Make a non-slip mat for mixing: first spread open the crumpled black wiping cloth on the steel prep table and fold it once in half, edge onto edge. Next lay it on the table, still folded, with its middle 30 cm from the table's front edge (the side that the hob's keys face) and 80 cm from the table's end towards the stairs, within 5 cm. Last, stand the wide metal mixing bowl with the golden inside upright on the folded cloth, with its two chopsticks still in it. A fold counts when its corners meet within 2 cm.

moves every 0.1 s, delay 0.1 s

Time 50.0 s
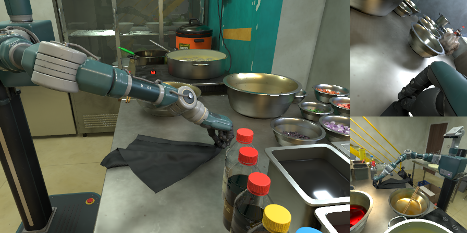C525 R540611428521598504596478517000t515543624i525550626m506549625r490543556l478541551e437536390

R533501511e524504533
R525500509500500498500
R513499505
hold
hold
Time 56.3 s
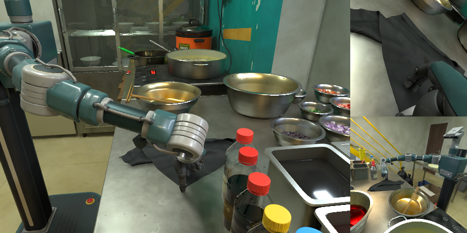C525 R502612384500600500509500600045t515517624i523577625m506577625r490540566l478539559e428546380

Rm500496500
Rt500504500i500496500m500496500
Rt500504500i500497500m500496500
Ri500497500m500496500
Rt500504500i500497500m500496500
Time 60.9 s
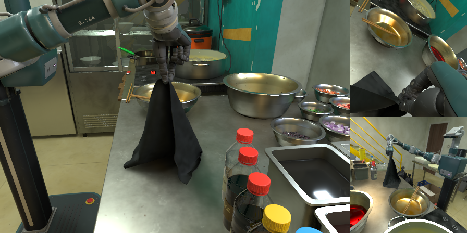C525 R490543398500600500535500594000t515538626i524548625m506548626r490543556l478542551e410523369

R476478500500520500500
R474478500501520500500
R474479500501519500500
R473479499500519500500
R474479499500519501500
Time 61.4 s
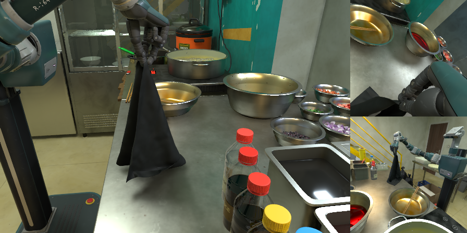C525 R479533398500600500562500578000t515538626i524548625m506548626r490543556l478542551e399526364

R474479499500520501500
R474480499500520500500
R473481499500520500500
R473483499500519500500
R473485499500519500500
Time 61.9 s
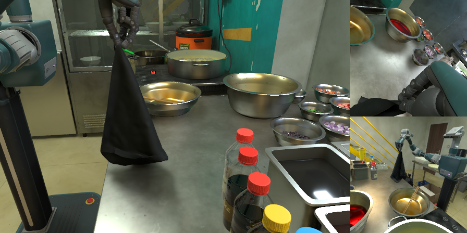C525 R465523396500600500587500549000t515538626i524548625m506548626r490543556l478542551e390529361

R472490498500519501500
R468496497500518501500
R460505495500514500500
R452514493500510500500
R449522492500507501500e468537498
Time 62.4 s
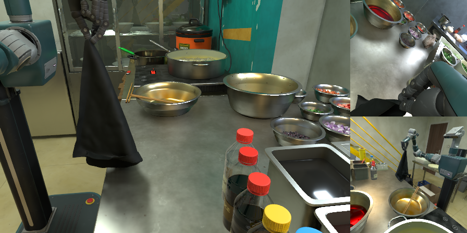C525 R450522394501600500597499524000t515538625i524548625m506548626r490543556l478542551e383534359

R451528492500506501500
R455534494500506501500e460542504
R459538494500506501500e447537508
R468543495500505501500e437532513
R478548497e433526519
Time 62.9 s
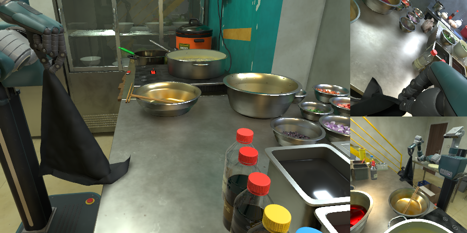C525 R425541390500600500599500512000t515538625i524548625m506548626r490543556l478542551e357556362

R489553499
R496552500500500500500
R500534501
R501513501
hold
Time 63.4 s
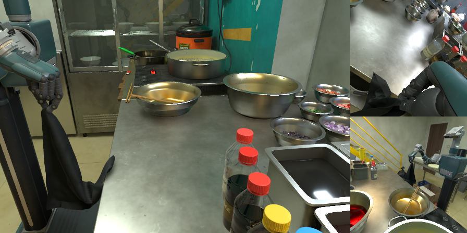C525 R422560389500600500599500512000t515538625i524548625m506548626r490543556l478542551e338564370

hold
hold
hold
R501499501
R502500501
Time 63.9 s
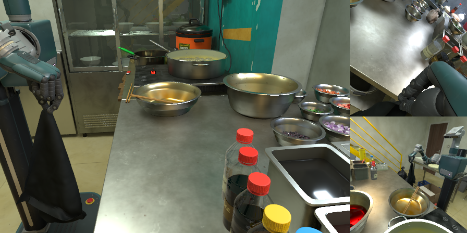C525 R422560389500600500599500512000t515538625i524548625m506548626r490543556l478542551e338564370

hold
hold
R500499501
hold
hold
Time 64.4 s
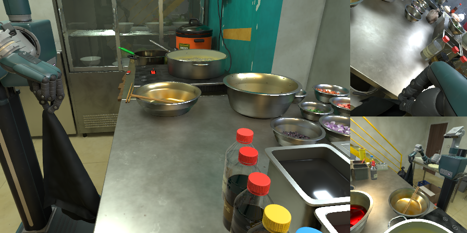C525 R423560389500600500599500512000t515539625i524548625m506548626r490543556l478542551e338564370

hold
hold
hold
hold
hold
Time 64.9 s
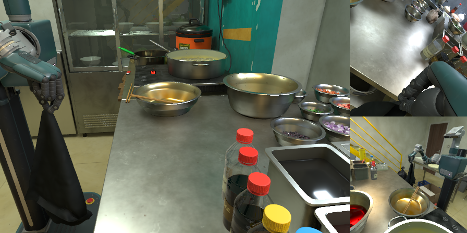C525 R423560389500600500599500512000t515539625i524548625m506548626r490543556l478542551e338564370

hold
hold
hold
hold
hold
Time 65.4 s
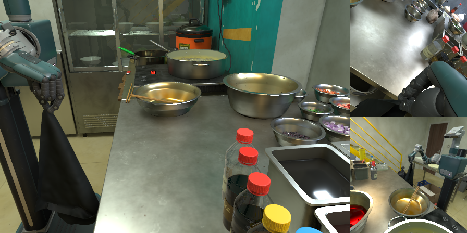C525 R423560389500600500599500512000t515539625i524548625m506548626r490543556l478542551e338564370

hold
hold
hold
hold
hold
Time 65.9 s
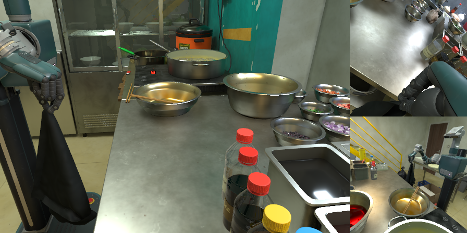C525 R423560389500600500599500512000t515539625i524548625m506548626r490543556l478542551e338564370

hold
hold
hold
hold
hold
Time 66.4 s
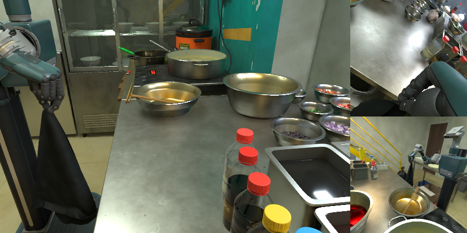C525 R423560389500600500599500512000t515539625i524548625m506548626r490543556l478542551e338564370

hold
hold
hold
hold
hold
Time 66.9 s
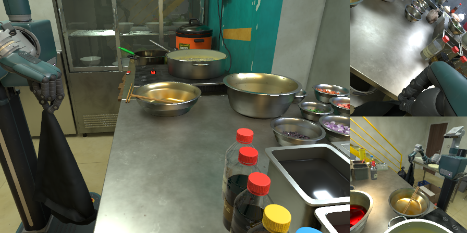C525 R423560389500600500599500512000t515539625i524548625m506548626r490543556l478542551e338564370

hold
hold
hold
hold
hold
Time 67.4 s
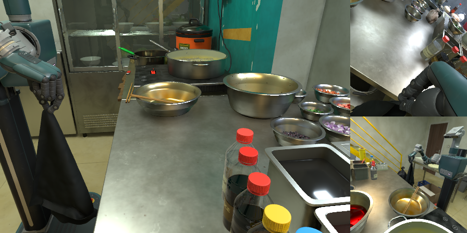C525 R423560389500600500599500512000t515539625i524548625m506548626r490543556l478542551e338564370

hold
hold
hold
hold
hold
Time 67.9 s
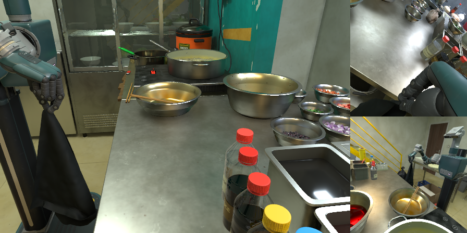C525 R423560389500600500599500512000t515539625i524548625m506548626r490543556l478542551e338564370

hold
hold
hold
hold
hold
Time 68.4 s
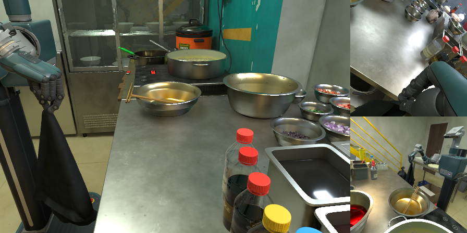C525 R423560389500600500599500512000t515539625i524548625m506548626r490543556l478542551e338564370

hold
hold
hold
hold
hold
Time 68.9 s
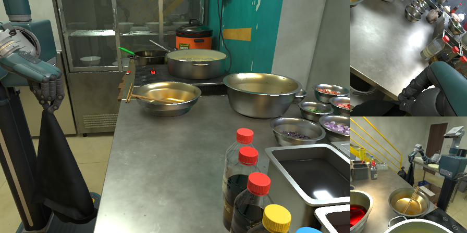C525 R423560389500600500599500512000t515539625i524548625m506548626r490543556l478542551e338564370

hold
hold
hold
hold
hold
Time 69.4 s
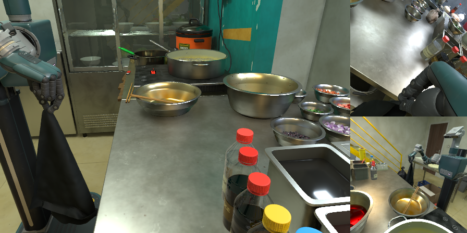C525 R423560389500600500599500512000t515539625i524548625m506548626r490543556l478542551e338564370

hold
hold
hold
hold
hold
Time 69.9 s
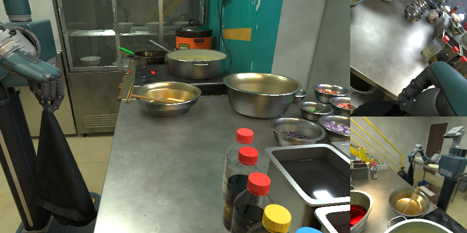C525 R423560389500600500599500512000t515539625i524548625m506548626r490543556l478542551e338564370

hold
hold
hold
hold
hold
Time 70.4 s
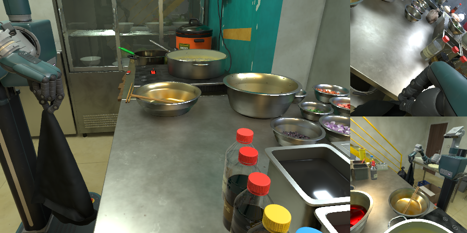C525 R423560389500600500599500512000t515539625i524548625m506548626r490543556l478542551e338564370

hold
hold
hold
hold
R502522504e489511509
R503544507e478518518
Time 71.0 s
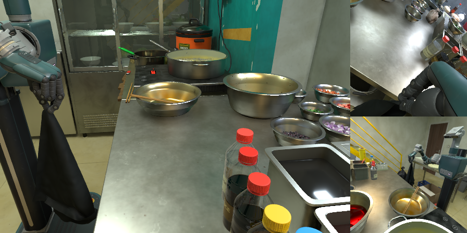C525 R423560389500600500599500512000t515539625i524548625m506548626r490543556l478542551e338564370

R504556509e473519522
R504556509e475516522
R505557508e478514521
R506556506e478498514
R509556505e481478502
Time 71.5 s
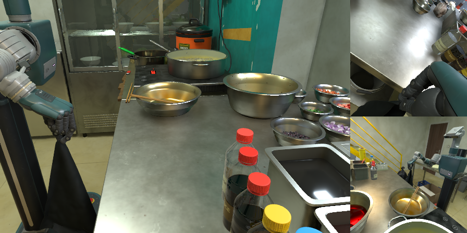C525 R425589393500600501599500512000t515539625i524548625m506548626r490543556l478542551e325571380

R511553504499501499500e491468492
R519541506e510470481
R526526508e526482476
R531514510e536494477
R531507510500500500500e536499480
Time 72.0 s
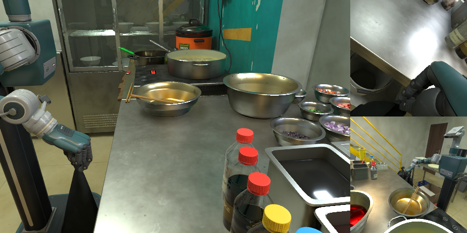C525 R432609395500600500599500511000t515539625i524548625m506548626r490543556l478542551e328560374

R529502510e536498483
R528500509e534497485
R527499509e535490485
R527499509e537482485
R527500509e536476485
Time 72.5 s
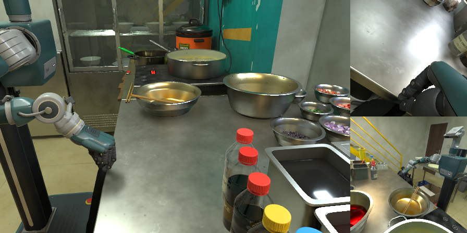C525 R447611399500600500599500511000t515539625i524548625m506548626r490543556l478542551e347558365

R527500509e537476488
R527500509e538477491
R527499509e539477494
R527499509e538480497
R526499509e535483499
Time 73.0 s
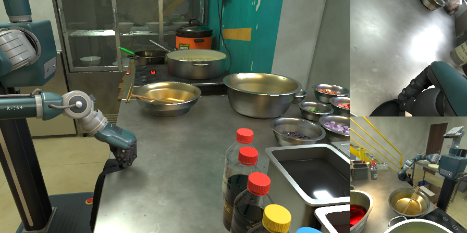C525 R461611403500600500599500511000t515539625i524548625m506548626r490543556l478542551e367546359

R526499509
R528499509
R534500511500500498500
R540499513501499496500
R543499515501499495500
